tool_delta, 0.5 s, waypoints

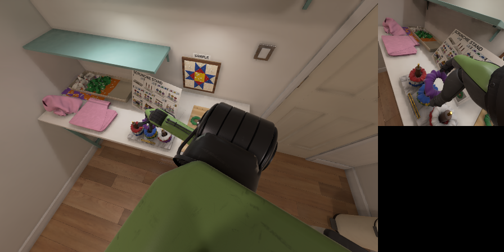R -238 647 396, -29 96 -5, -34 -5 94, 79, tips 15 -1 125, 23 94 126, 6 93 126, -10 42 56. Base. Head -58 60. Camera 1611, 0 87 50, 100 0 0

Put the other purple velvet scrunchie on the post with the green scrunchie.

R518520525506495499486t500510501i500496501m500495500r500499500 B500500500
